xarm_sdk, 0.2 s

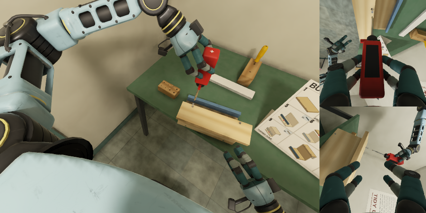R 325 -118 222, 67 74 4, -31 24 92, 52, tips 18 -35 131, 19 33 131, -19 33 131, -19 -34 131. L 471 56 389, 11 -72 -68, 99 14 0, 34, tips 18 24 129, 19 -27 130, -19 -28 130, -19 23 130. Base. Head 27 56. Camera 116 31 670, 49 25 -83, 45 -89 0
right.set_servo_cartesian([325.4, -118.1, 222.2, 87.7, 23.0, 137.2])
right.set_gripper_position(397)
right.move_thumb(18.5, -35.3, 130.9)
right.move_index(18.6, 33.0, 130.9)
right.move_middle(-18.6, 33.0, 130.9)
right.move_ring(-18.6, -33.6, 131.0)
left.set_servo_cartesian([471.4, 56.0, 388.9, 179.6, 46.8, 97.9])
left.set_gripper_position(262)
left.move_thumb(17.7, 23.7, 129.3)
left.move_index(18.6, -27.0, 130.4)
left.move_middle(-18.6, -27.7, 130.4)
left.move_ring(-18.6, 22.9, 130.4)
base.move(0.0, 0.0, 0.0)
head.move(26.6, 56.4)

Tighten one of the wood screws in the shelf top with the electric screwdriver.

right.set_servo_cartesian([330.4, -85.2, 195.6, 88.8, 12.7, 130.5])
right.set_gripper_position(407)
right.move_thumb(18.5, -34.8, 130.6)
right.move_index(18.6, 34.3, 130.7)
right.move_middle(-18.6, 35.0, 131.1)
right.move_ring(-18.6, -35.7, 131.1)
left.set_servo_cartesian([471.0, 56.3, 389.8, 179.6, 46.8, 97.9])
left.set_gripper_position(146)
left.move_thumb(17.8, -12.4, 110.3)
left.move_index(19.6, 26.0, 93.3)
left.move_middle(-17.6, 24.5, 95.3)
left.move_ring(-17.6, -26.9, 93.4)
base.move(-0.1, 0.0, 0.0)
